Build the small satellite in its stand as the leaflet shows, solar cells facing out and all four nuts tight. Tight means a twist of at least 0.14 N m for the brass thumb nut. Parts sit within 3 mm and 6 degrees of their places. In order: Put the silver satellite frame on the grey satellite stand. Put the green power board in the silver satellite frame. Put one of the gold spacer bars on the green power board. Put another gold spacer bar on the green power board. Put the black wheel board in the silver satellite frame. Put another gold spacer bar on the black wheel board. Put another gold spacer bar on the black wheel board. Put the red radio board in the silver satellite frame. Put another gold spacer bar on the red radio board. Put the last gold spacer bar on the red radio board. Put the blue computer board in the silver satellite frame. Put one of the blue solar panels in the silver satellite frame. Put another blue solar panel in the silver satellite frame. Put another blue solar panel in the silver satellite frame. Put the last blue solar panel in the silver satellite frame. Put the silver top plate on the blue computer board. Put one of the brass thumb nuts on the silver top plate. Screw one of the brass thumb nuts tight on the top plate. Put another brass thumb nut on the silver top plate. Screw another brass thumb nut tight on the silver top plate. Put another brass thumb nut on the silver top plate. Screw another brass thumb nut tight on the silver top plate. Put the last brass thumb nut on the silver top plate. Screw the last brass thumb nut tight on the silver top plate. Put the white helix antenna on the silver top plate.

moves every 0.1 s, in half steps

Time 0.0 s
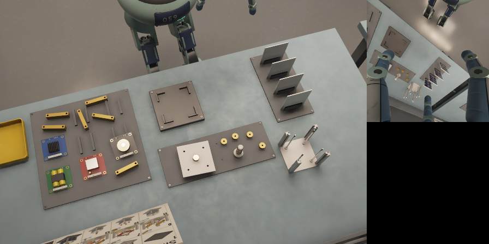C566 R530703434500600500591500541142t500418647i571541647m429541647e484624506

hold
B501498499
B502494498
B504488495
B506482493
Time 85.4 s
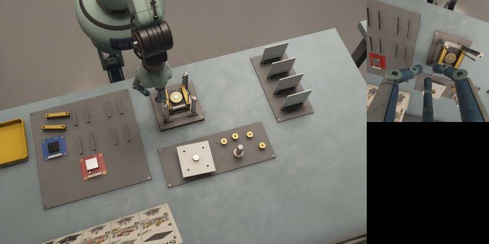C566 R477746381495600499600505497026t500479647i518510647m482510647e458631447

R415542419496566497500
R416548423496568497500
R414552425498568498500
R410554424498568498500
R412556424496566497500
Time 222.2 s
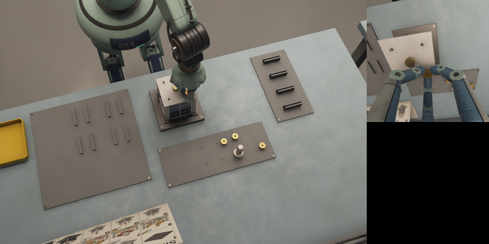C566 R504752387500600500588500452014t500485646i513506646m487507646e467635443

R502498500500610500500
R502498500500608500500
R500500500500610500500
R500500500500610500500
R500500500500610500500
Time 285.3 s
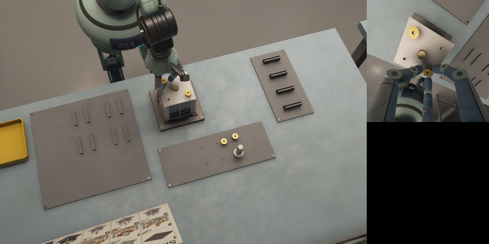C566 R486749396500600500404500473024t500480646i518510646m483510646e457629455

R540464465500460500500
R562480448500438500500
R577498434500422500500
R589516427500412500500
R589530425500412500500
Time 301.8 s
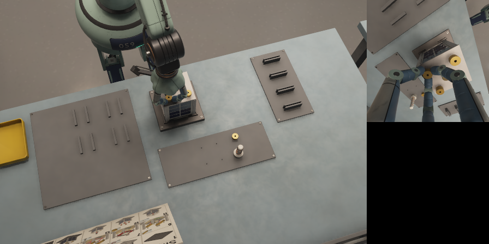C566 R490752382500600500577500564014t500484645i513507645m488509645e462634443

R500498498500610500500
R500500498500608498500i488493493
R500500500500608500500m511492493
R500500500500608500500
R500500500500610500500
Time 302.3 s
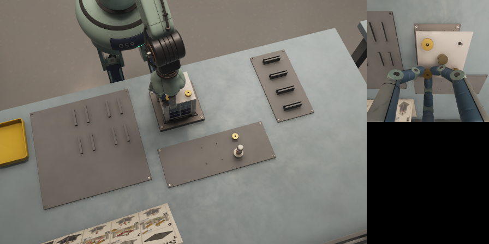C566 R490752382500600500594500466014t500484645i512507645m488508645e462634443

R498500500500610500500
R500500500500610500500
R500498500500610500500
R500498500500608500500
R500498502500610500500
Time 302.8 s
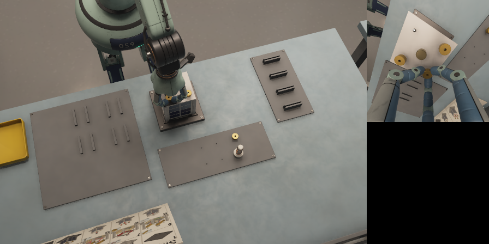C566 R489752382500600500518500402014t500484645i512507645m488508645e462634443

R502498502500608500500
R502498502498610500500
R500498502498608500500
R500498500500608500500
R502498500500610500500
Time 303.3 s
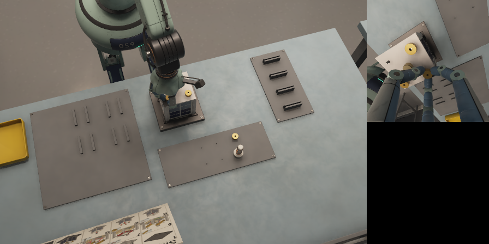C566 R489752382500600500425500434014t500484645i512508645m488508645e462634443

R502498500500610500500
R500498500500608500500
R500498500500610500500
R500498500498608500500
R500498500498608500500
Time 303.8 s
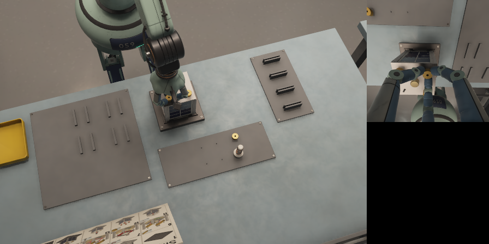C566 R489752382500600500405500532014t500484645i512508645m488508645e462634443

R500498500500604500500
R500500500500592500500t500510495i489494494m511491493
R500500500500558500500
hold
Rt500508496i491495495m508492495
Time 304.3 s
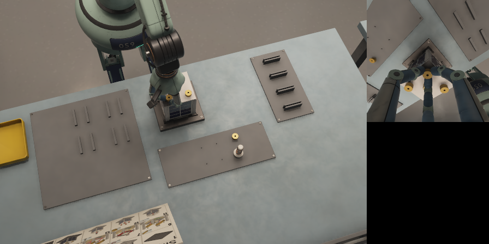C566 R489752382500600500444500583014t500485645i512508645m488508645e462634443

Rt500506497i493496497m506494496
Rt500505498i495497498m505495498
R500498500500498500500t500502499i498499499m502499499
R500498500500494500500t500499500i501500500m500501500
R502496498500484500500t500498500i502501500m499501500
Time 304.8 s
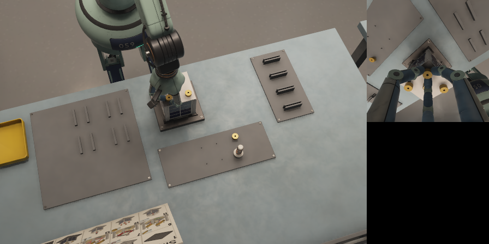C566 R489752382500600500442500581016t500483646i513509646m486509646e462634443

R502494498500468500500
R502492500500434500500
R500492500500404500500m500500499
R500494500500390500500i499499499
R500496500500388500500
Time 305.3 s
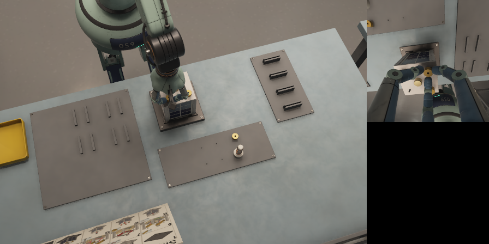C566 R490750382500600500404500526019t500482646i514510646m485509646e462633444

R500498500500386500500
R500500500500386500500t500499500i501500500m498501500
R500500500500388500500t500498501i503501501m498501501
R500500500500388500500m497501501
R500498500500386500500i503501501
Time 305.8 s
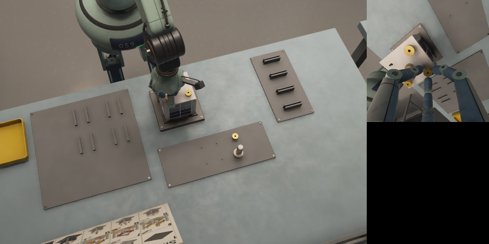C566 R490750382500600500432500427022t500480646i516510646m484510646e462633444

R500500500500386500500
R500500500500386500500t500499500
R500500500500388500500
R498500500500386500500
R498500500500388500500
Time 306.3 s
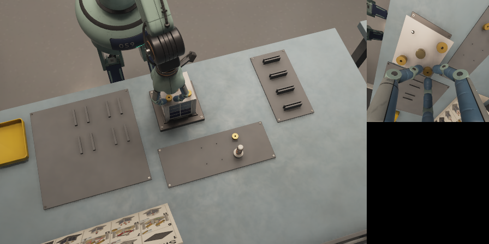C566 R490750382500600500533500406025t500479646i517510646m482510646e461633444

R500500500500388500500
R500500500500386500500
R500500500500386502500
R502500500500388502500
R502500500500388500500
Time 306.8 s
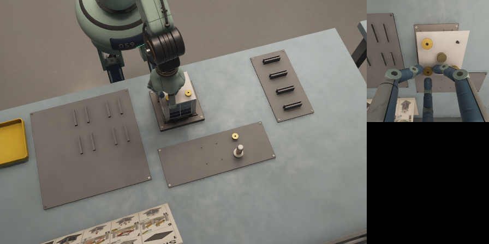C566 R490750382500600500599500484025t500479646i517510646m482510646e462633444

R500500500500386500500
R498500500500386500500
R500500500500388500500
R500500500500388500500
R500500500500386500500
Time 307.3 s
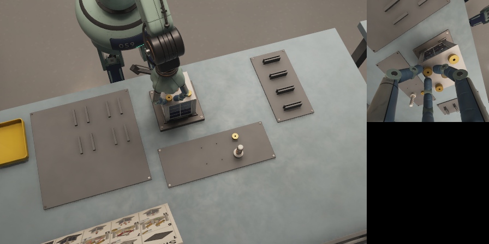C566 R490750382500600500560500580025t500479646i517510646m482510646e461633444

R500504500500388500500
R500508502500394500500
R500510502500416500500
R500508500500444500500
R500506500500470500500
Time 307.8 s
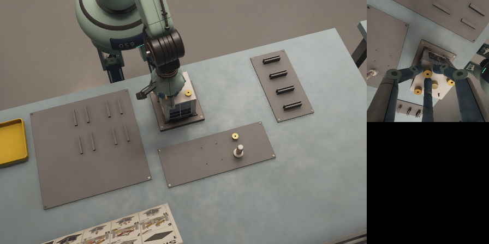C566 R490752382500600500479500598025t500479646i517510646m482510646e462634443

hold
R500500500
hold
Rt500505500i497498500m503498500
R500500498500502500500
R500500498500504500500t500505500i496498500m504498500
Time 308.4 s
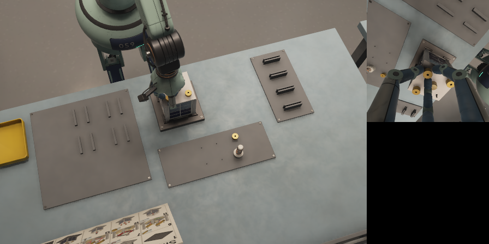C566 R490752382500600500475500597020t500483647i516509646m484509646e462634443

R500500500500508500500t500504500i496498500m504498500
R500500502500510500500t500502499i498499499m502499499
R500500502500518500500t500505498i494497497m505497497
R500500502500534500500t500508495i490495494m509494494
R498500502500564500500t500509496
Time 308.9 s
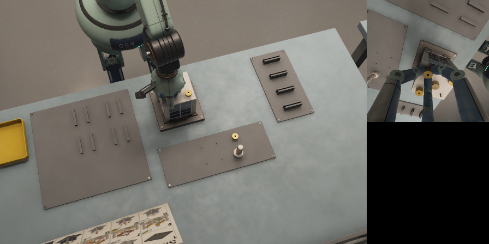C566 R490752382500600500492500600015t500484647i514507646m487508646e462634443

R500500500500594500500t500510495i489495494m509494495
R500500502500604500500t500510495i488495494m511493494
R500500502500608500500t500511495i487494494m512492494
R502500502500608500500t500512494i486494493m513492493
R502500502500608500500
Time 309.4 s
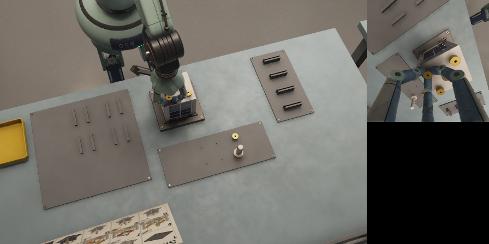C566 R490752382500600500577500563014t500485646i513506645m487508646e462634443

R502500500500610500500
R502498500502610500500
R502498500502608500500
R502500500500608500500
R502500500500608500500
